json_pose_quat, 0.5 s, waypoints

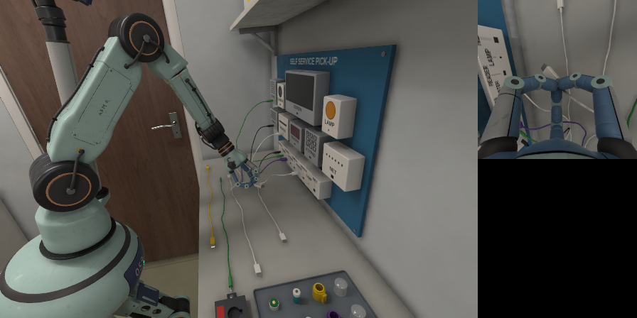R 456 166 114, 50 -32 -80, -59 55 -59, 2, tips 0 -8 131, 10 4 132, -7 3 132. Base. Camera 320 -518 539, 12 90 -42, 98 -17 -9
{"arm": {"position": [0.456, 0.166, 0.114], "rotation": [0.169, -0.396, 0.863, -0.263], "gripper": 0.002, "thumb": [0.000, -0.008, 0.131], "index": [0.010, 0.004, 0.132], "middle": [-0.007, 0.003, 0.132]}, "base": [0.000, 0.000, 0.000]}

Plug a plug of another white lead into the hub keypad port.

{"arm": {"position": [0.482, 0.219, 0.135], "rotation": [0.201, -0.553, 0.778, -0.219], "gripper": 0.000, "thumb": [0.000, -0.007, 0.130], "index": [0.005, 0.002, 0.129], "middle": [-0.002, 0.001, 0.129]}}
